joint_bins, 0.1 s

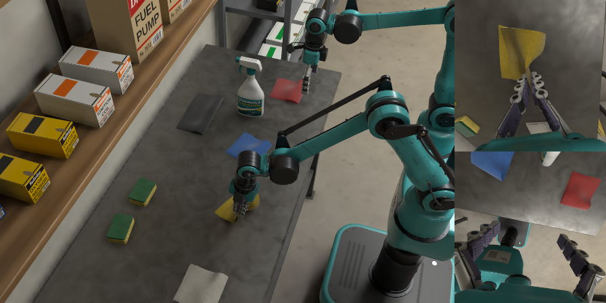R joints -3 9 106 0 90 3, 502 -154 237, 0 0 -100, 0 -100 0, 116. L joints 17 35 131 3 84 -112, 592 337 57, 12 -1 -99, -99 9 -12, 5. Torso joints 150. Camera 274 1207 1399, 25 -61 -75, -94 -35 -2

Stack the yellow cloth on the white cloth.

128 128 128 128 128 128 255 132 120 122 135 116 123 0 128
